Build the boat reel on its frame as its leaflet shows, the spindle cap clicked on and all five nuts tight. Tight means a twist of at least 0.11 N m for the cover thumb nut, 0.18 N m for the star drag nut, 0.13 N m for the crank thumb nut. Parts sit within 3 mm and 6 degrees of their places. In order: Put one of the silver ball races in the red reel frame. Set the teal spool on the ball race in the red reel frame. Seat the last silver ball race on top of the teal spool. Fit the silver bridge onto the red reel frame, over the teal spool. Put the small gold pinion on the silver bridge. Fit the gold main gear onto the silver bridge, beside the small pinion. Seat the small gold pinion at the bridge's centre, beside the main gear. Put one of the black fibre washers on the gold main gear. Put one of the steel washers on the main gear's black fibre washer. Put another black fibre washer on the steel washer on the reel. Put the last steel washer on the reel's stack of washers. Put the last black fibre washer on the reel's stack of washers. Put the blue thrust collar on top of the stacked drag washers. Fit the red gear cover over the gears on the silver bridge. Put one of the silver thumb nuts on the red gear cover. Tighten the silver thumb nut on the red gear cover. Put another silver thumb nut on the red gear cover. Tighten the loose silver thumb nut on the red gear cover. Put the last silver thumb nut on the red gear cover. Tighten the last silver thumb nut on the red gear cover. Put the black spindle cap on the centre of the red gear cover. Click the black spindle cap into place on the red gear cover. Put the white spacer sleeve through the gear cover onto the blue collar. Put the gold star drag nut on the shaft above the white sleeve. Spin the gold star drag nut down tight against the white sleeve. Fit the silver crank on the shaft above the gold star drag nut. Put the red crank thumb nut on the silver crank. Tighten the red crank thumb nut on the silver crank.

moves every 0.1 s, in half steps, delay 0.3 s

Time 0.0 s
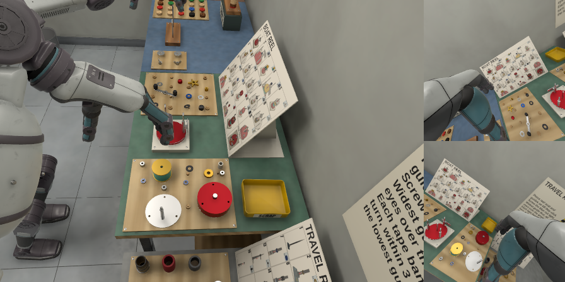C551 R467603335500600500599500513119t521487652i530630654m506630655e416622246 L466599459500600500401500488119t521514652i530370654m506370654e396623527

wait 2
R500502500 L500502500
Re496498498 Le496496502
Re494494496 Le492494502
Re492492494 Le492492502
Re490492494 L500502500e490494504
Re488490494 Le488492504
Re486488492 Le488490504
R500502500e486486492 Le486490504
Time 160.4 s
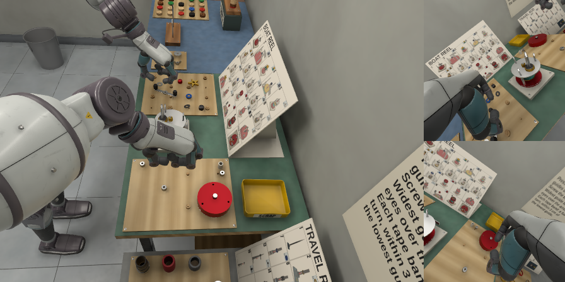C551 R488640342500600500600500507012t524535633i526581635m509554593e409553241 L466657440499600500401499516015t524467633i526417635m509446593e374589540

L485544560502476500500
L488532544502484500500
L494518530502490500500
L496512516500494500500
hold
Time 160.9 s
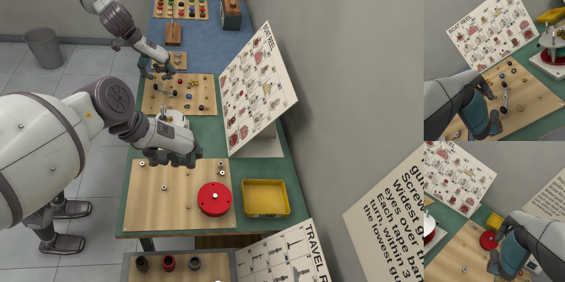C551 R488640342500600500600500507012t524535633i526581635m509554593e409553241 L461672461499600499401499489015t524467633i526417635m509446593e362589545

hold
hold
L504510500502500500500
L508520502
L508530504
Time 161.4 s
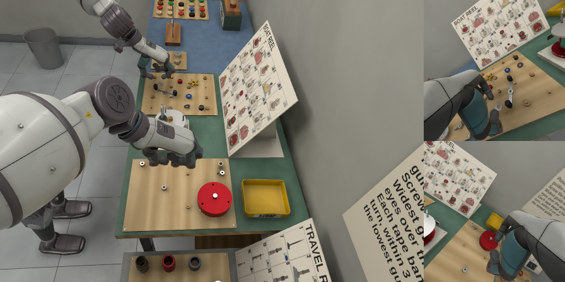C551 R488640342500600500600500507012t524535633i526581635m509554593e409553241 L460675465500600499401500484015t524467633i526417635m509446593e360589546

L506530504
L502526500
L502518500
hold
L498506500
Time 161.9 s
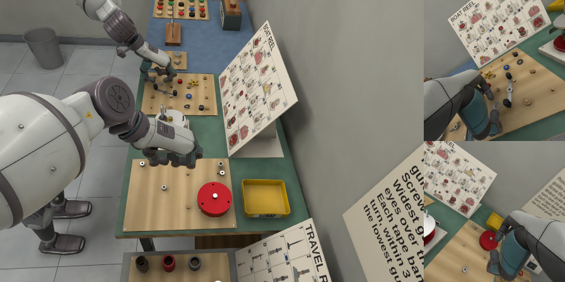C551 R488640342500600500600500507012t524535633i526581635m509554593e409553241 L462680465500600500401500484015t524467633i526417635m509446593e360592544

hold
Lt500497500i500502501
Lt500495500i501504501
hold
Li500504501
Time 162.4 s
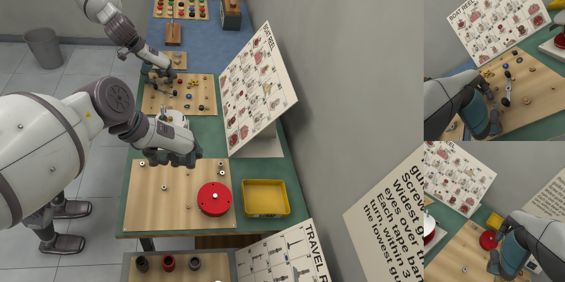C551 R488640342500600500600500507012t524535633i526581635m509554593e409553241 L462682466500600500401500484015t524467633i526418634m509446593e360593544

Li500504501
Lt500499500
Lt499498500i500504501
Lt499497500i500504501
Lt500500499i500500501
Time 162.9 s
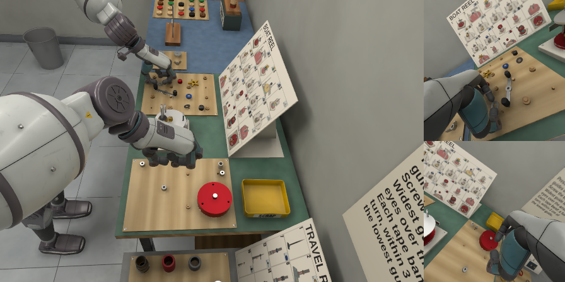C551 R488640342500600500600500507012t524535633i526581635m509554593e409553241 L462682465500600500401500484007t524462633i527424634m509446593e360593544

L498502500t500498498i500501499m500500497
L498494500t501498498i500502499m500501496
L498484498t501496499i501503499
L500474498m500500496
L502470490500504500500t500498500i500502499m500500496
